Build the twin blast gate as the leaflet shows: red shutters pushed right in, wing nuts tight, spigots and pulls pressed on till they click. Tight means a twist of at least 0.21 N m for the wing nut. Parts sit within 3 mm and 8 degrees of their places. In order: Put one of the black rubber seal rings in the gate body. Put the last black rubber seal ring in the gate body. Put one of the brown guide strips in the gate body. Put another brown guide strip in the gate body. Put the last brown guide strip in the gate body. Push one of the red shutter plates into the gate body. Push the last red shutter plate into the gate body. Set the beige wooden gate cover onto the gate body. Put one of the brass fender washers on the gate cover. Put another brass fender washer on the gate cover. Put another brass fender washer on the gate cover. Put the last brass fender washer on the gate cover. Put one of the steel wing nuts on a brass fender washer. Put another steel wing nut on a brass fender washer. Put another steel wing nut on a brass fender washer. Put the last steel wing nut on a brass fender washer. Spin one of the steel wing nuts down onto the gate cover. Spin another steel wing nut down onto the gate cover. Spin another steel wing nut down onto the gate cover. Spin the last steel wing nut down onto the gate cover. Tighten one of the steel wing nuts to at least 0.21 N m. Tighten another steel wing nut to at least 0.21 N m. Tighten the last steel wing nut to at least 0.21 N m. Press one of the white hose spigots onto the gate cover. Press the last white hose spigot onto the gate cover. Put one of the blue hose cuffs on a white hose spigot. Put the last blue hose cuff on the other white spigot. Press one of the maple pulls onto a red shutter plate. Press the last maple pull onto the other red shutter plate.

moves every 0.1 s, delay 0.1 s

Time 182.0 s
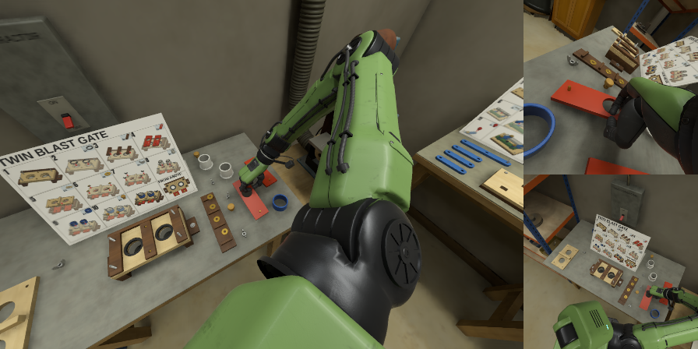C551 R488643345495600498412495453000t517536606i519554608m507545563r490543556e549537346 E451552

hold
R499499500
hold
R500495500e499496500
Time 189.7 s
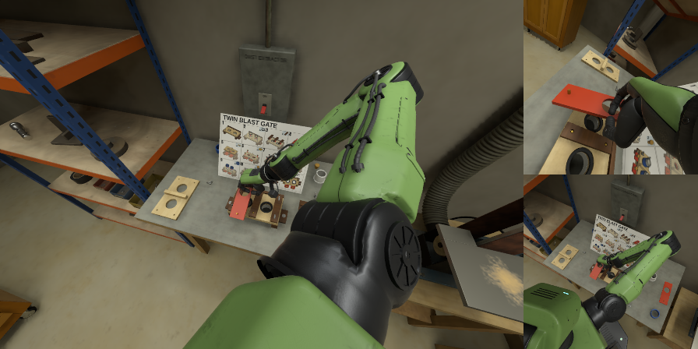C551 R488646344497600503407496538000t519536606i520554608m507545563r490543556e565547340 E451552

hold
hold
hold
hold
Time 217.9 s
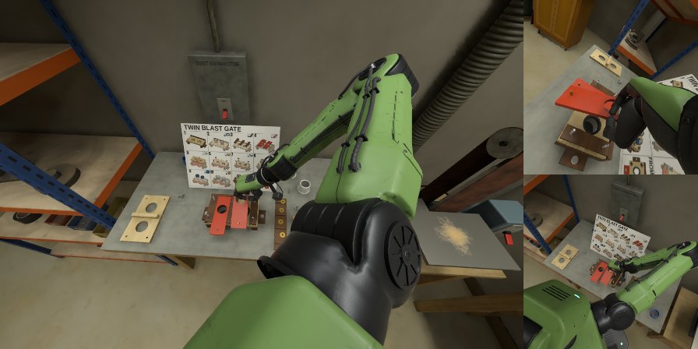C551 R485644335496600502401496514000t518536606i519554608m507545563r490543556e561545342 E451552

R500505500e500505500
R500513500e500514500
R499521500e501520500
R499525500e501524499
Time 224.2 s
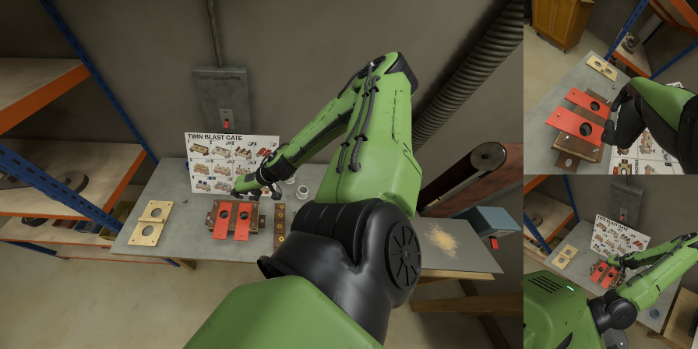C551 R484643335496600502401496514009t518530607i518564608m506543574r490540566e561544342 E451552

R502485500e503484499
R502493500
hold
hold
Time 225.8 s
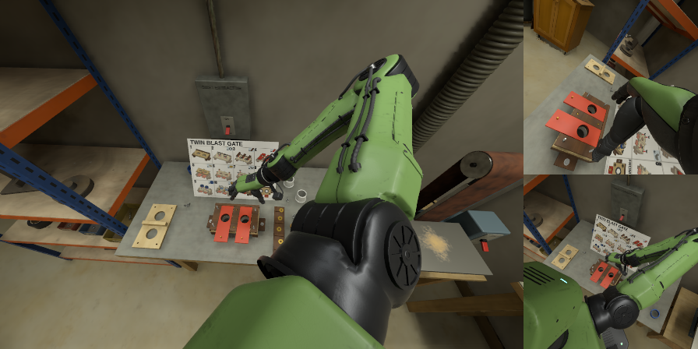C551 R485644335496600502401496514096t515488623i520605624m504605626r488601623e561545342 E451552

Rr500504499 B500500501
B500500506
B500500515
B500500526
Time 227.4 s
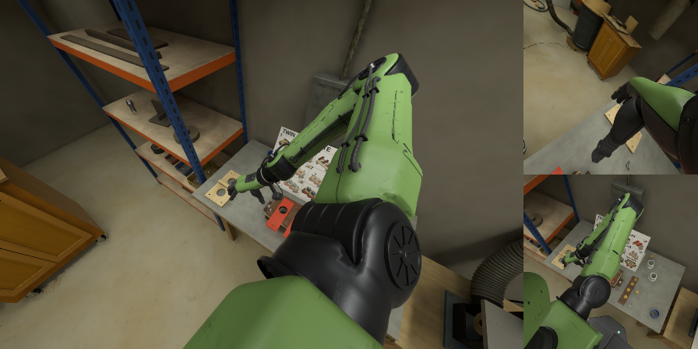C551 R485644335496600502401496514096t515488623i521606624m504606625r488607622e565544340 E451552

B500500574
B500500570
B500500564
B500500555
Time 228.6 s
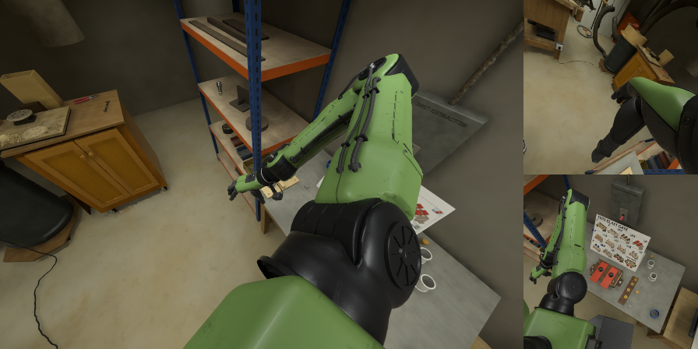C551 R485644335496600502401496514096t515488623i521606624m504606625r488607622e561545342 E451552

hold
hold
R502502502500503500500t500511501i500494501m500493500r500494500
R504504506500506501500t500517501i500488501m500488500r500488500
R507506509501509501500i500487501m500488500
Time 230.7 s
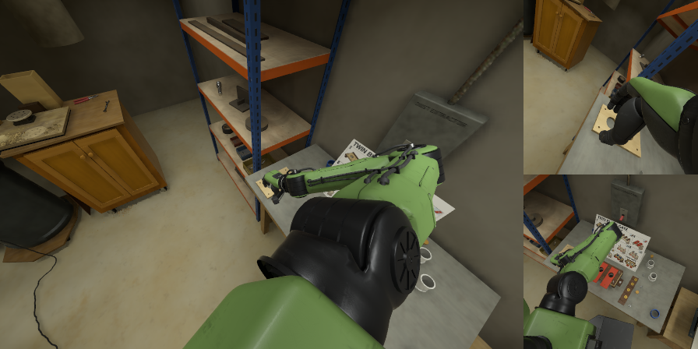C551 R509662357495599510450489586045t515516624i521576626m504577625r488577622e587580316 E451552

R511510512501516500500
R510509513501516500500
R510508514501516501500
R510508514500516501500
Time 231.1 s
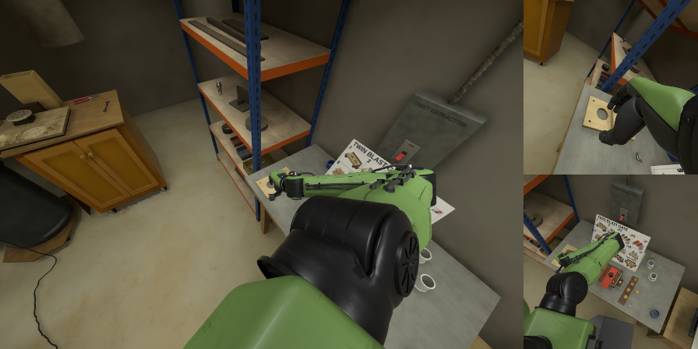C551 R514666363497599512472487595045t515516624i521576626m504577625r488577622e586590309 E451552

R509508513500516501500
R508507514500516501500
R507506515500516500500
R507506515500516500500
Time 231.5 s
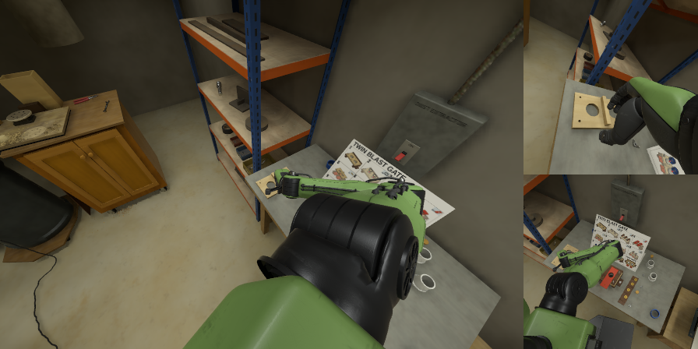C551 R518670368498599513495487599045t515516624i521576626m504577625r488577622e583599305 E451552

R506506515500516501500
R504506515499516501500
R503505516499516501500
R503503517499516500500
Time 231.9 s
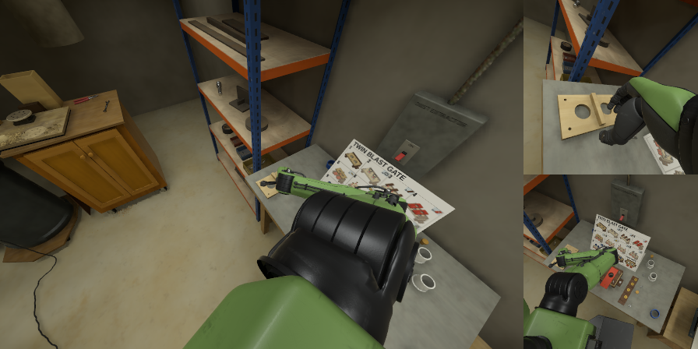C551 R521673374500599512519488597045t515516624i521576626m504577625r488577622e576608304 E451552

R503501517499516500500
R502500517499516501500
R501499517499516501500
R501498517499516501500
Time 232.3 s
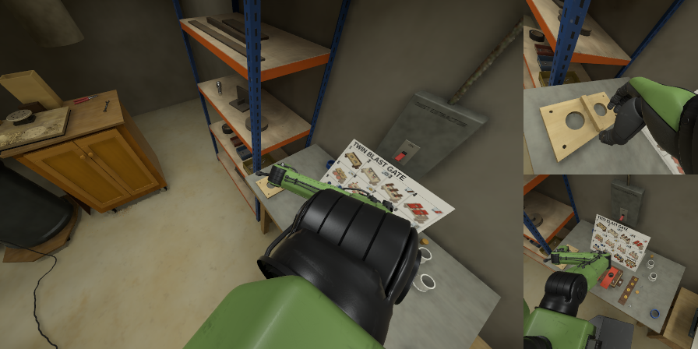C551 R522674380502599510539490591045t515516624i521576626m504577625r488577622e567614306 E451552

R500498515498515501500
R500497515498516501500
R500496515498516501500
R499495514497516501500
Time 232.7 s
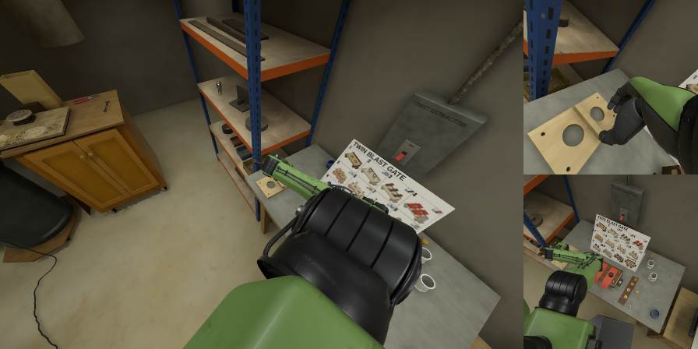C551 R522674388502600507562493578045t515516624i521576626m504577625r488577622e556617311 E451552

R499494513497515501500
R498494511498514501500
R498494509498513501500
R499494507498510501500
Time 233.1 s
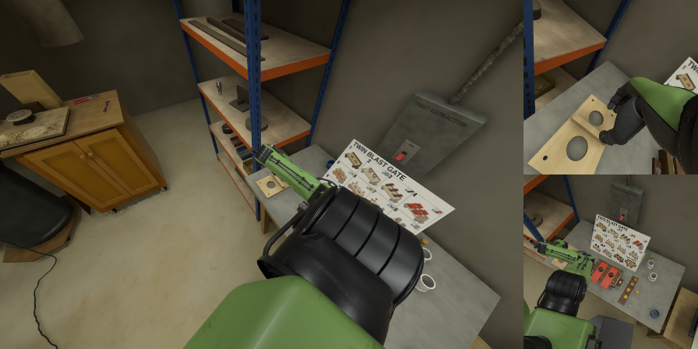C551 R521672393501600503578497562045t515516624i521576626m504577625r488577622e546617317 E451552

R499496506498507501500
hold
R500499500500501500500
hold
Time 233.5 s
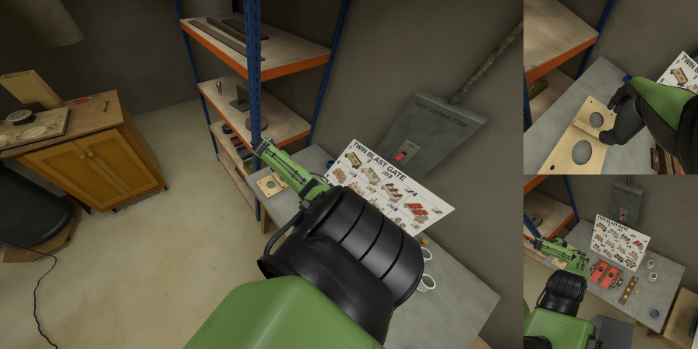C551 R520670396500600500585500553045t515516624i521576626m504577625r488577622e541616321 E451552

hold
hold
hold
R500502500
R500507500e500507500
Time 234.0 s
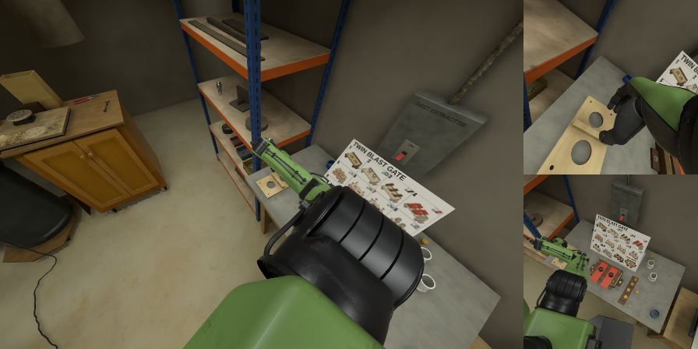C551 R520670395500600500585500553045t515516624i521576626m504577625r488577622e541616321 E451552

R500515500e500516500
R499523500e499522500
R499527501e499524500
R499527500e499523499
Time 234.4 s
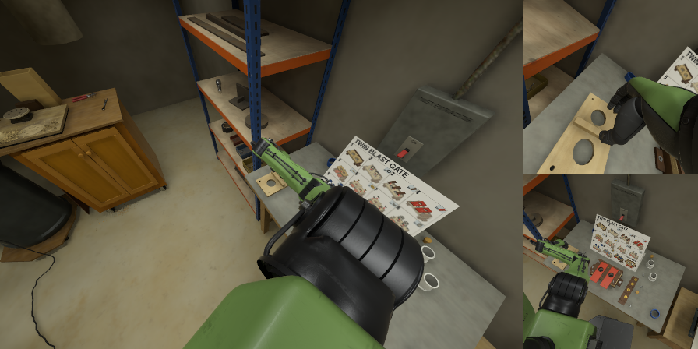C551 R521671395500600500585500553045t515516624i521576626m504577625r488577622e541616321 E451552

R500524500e500523500
R500523499e500522500
R500523500e500522500
R499521500e500522500
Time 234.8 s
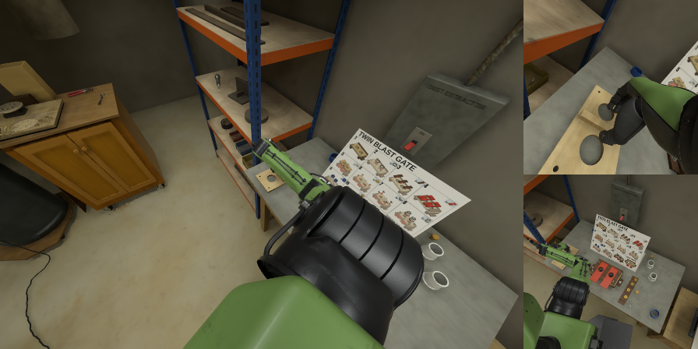C551 R521671395500600500585500553045t515516624i521576626m504577625r488577622e541617320 E451552

R499516500e501521501
R499508500e501512501
R500502500
hold
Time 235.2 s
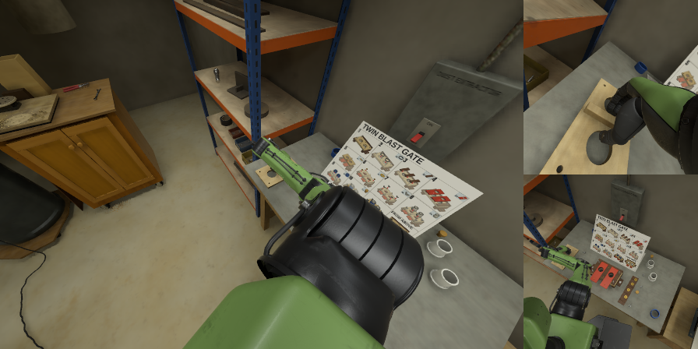C551 R520670395500600500585500553045t515516624i521576626m504577625r488577622e541616320 E451552

hold
hold
Rt500505500i500495500m500495500r500494500
hold
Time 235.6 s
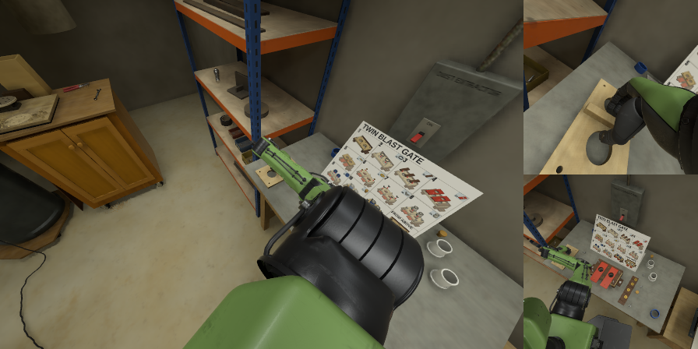C551 R520670396500600500585500553045t515516624i521576626m504577625r488577622e541616321 E451552

Ri500495500m500495500r500494500
Rt500504500i500494500m500495500r500494500
Rt500504500i500495500m500495500r500494500
Rt500504500i500494500m500495500r500494500
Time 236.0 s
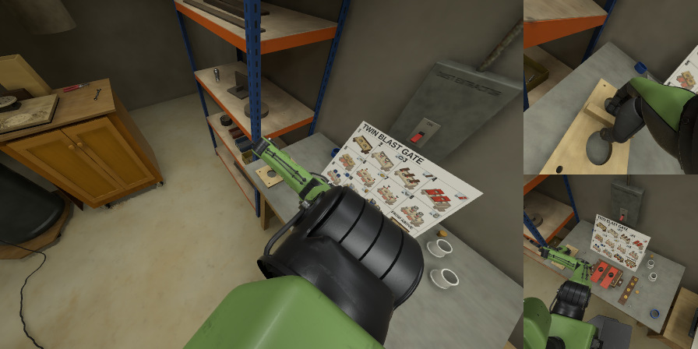C551 R520670396500600500585500553033t515522624i521569626m504570625r488569622e541616321 E451552

Rt500504500i500494500m500495500r500494500
Rt500504500i500494500m500495500r500494500
Rt500504500i500494500m500495500r500494500
Rt500504500i500494500m500495500r500494500
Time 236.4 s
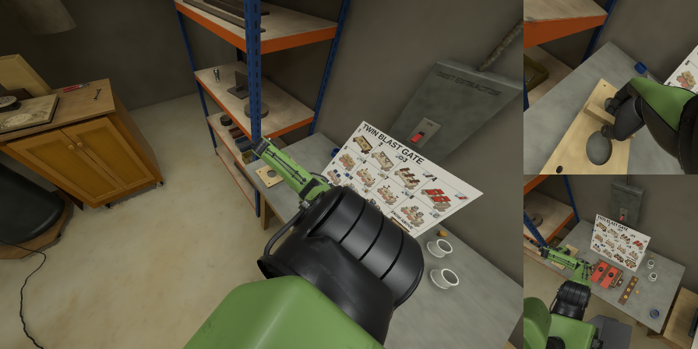C551 R520670396500600500585500553021t515527624i521562626m504564625r488561622e541616321 E451552

Rt500505500i500494500m500495500r500499499
Rt500505500i500493500m500495500r500500499
Rt500500499i500499500m500495500
Ri500499499m500494500
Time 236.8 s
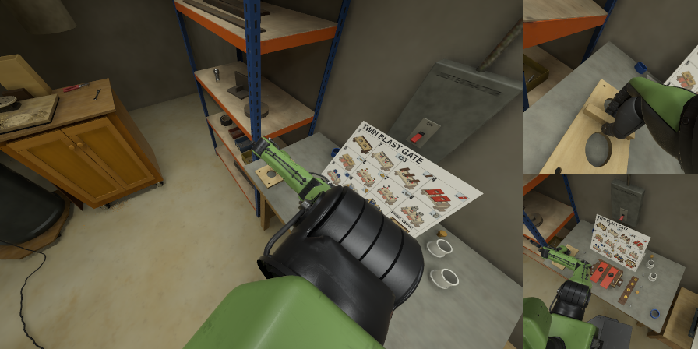C551 R520670396500600500585500553013t515530625i521558627m504559626r488559621e541616321 E451552

Rt500508498i500493498m500498499
Rt501518496i499489497m500498498r500499500
Rt502526493i499485495m500497497r500498499
Rt503525492m500495497
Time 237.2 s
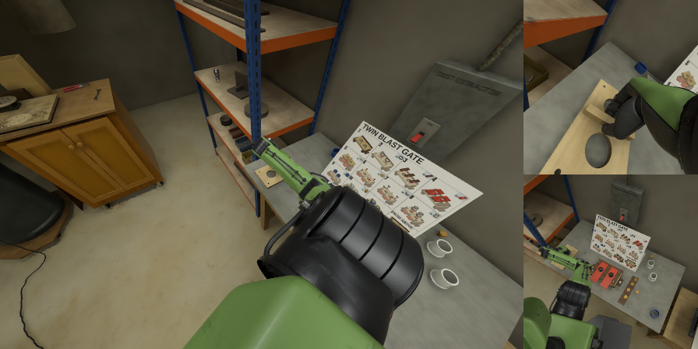C551 R520670396500600500585500553011t515530624i521556626m504557626r488559621e541616321 E451552

Ri499484493m500493497r500498499
Ri499483493
Rr500499500
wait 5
R500498500
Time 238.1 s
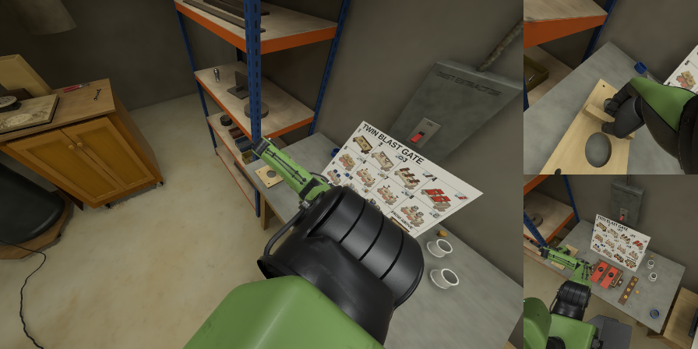C551 R520670396500600500585500553011t516531625i523556626m504557625r488558621e541616321 E451552

R500493500e500492500
R500488500e500487500
R500489499e500489500
hold
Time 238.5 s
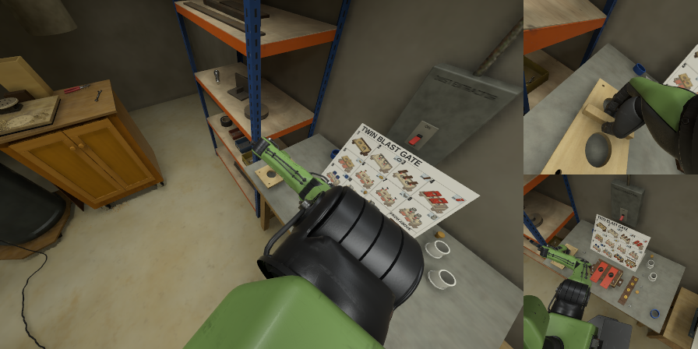C551 R520670395500600500585500553011t516531625i523556626m504557625r487558621e541617320 E451552

hold
hold
hold
hold
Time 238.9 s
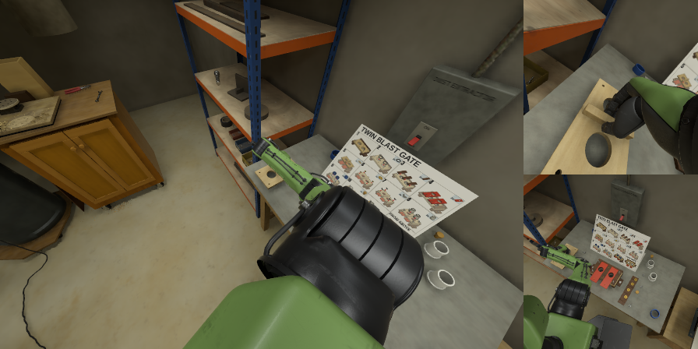C551 R521670395500600500585500553011t516531625i523556626m504557625r487558621e541616320 E451552

R499496500
R500491500e500492501
R500483500e500483500
R500476500i496483493m501494497r500498499e500478500
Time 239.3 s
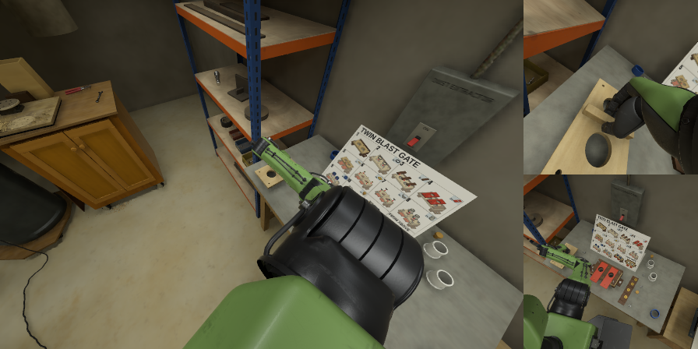C551 R520670395500600500585500553011t516531625i523556626m504557625r487558621e541617320 E451552

R500472499e501477501
R500473499e501477501
R500476500e500477500
R500481500e499478500
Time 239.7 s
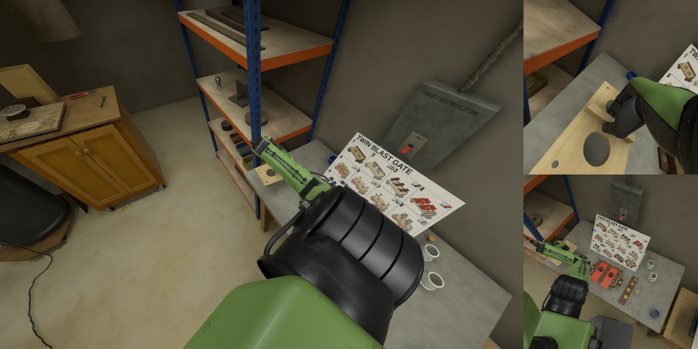C551 R520669396501600500585499553010t515531625i518557626m504556625r487556620e541617321 E451552

R500488500e499484499
hold
hold
Rt502523492m500496498
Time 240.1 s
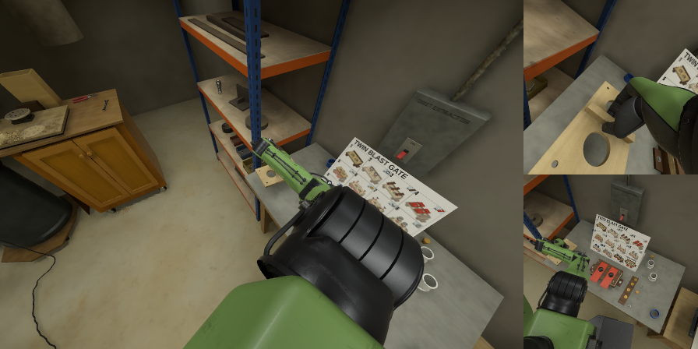C551 R521670396500600500585500553010t515531625i517557626m504556625r487556620e541616321 E451552

hold
hold
R500501496500498500500
R500503492500495499500
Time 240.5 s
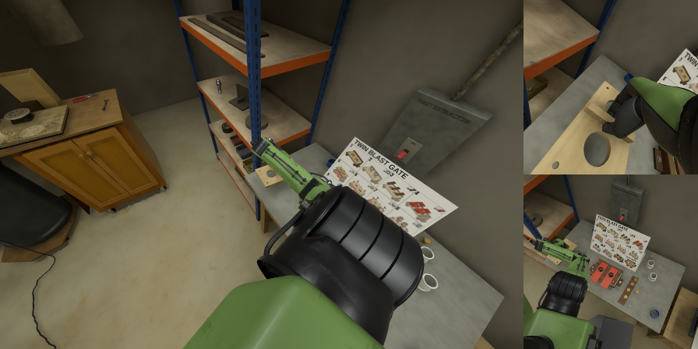C551 R520670395500600500585500553010t514531625i517557626m504557625r487556620e541616320 E451552

R500506488501492499500
R500508485501490499500
R500509481500488499500t501523492
R499509478500486499500
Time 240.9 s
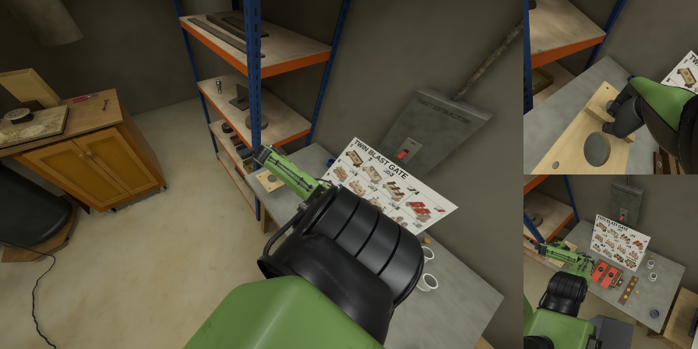C551 R521673390502600501577498563010t514531625i517557626m504557625r487556620e546618316 E451552

R500507477501486499500
R501506477501486500500
R500506477500486500500
R500506476500486500500
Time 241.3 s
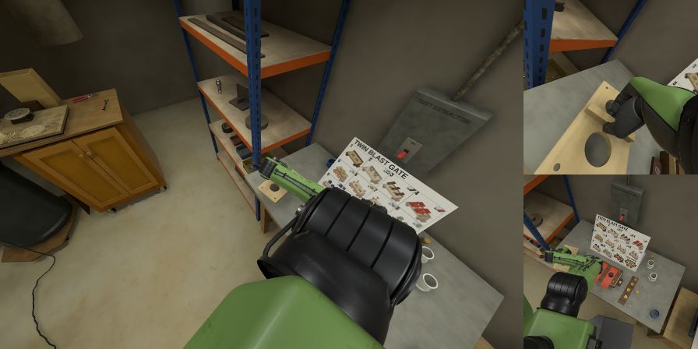C551 R522676381503600503562496578010t514531624i517557626m504557625r487557620e556619309 E451552

R500504477500486500500
R500501478500486500500
R501499479500486500500
R501498479500486500500
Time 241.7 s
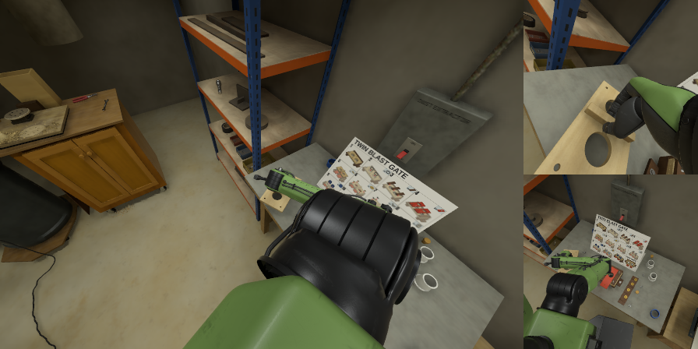C551 R522677371502600504544496589010t514531624i517557626m504557625r487557620e566616302 E451552

R502498480500486500500
R502497481500486500500t502522492i502481492m500496499
R501497481500486500500
R499497481499486500500
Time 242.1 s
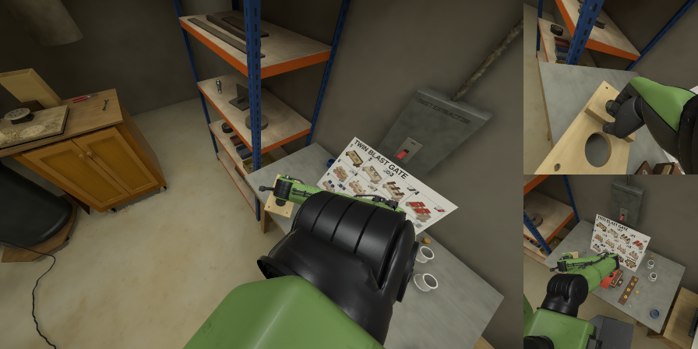C551 R523676363502600505525495597010t514531624i517557626m504557625r487557620e576610299 E451552

R498496483499486500500
R497494485500486500500
R497493485499486500500
R497494485499486500500
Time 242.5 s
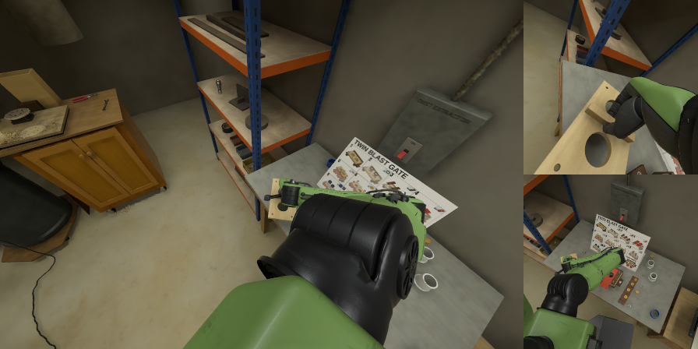C551 R522674357501600505504495600010t513531624i516556626m504557625r487557620e584602299 E451552

R496492487499486500500
R494491490500486500500
R493491490500486500500
R493491490499486499500
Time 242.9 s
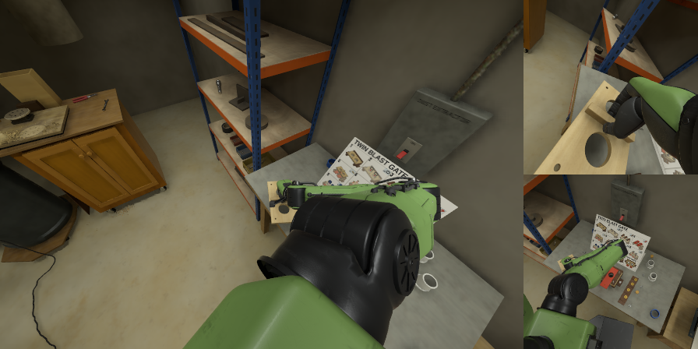C551 R520671352500600504483496598010t513531624i516556626m504557626r487557620e588593303 E451552

R493490491499486499500i503480492
R491490492499486500500
R490490494499486500500
R489489494500486500500
